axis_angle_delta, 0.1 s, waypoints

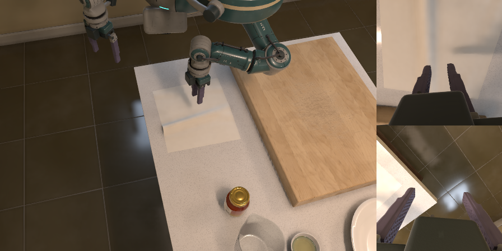R 298 -104 189, 0 0 -100, 0 -100 0, 80. L 230 210 97, 0 1 -100, -52 -86 -1, 26. Camera 836 514 1029, -45 -25 -86, -52 86 2

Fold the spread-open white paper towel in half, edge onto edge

right position: 0.0 -0.7 -2.3; rotation: -0.98 0.03 0.19 0.2
left position: 0.0 0.0 0.1; rotation: 0.49 -0.46 0.74 0.4; gripper: 2.6
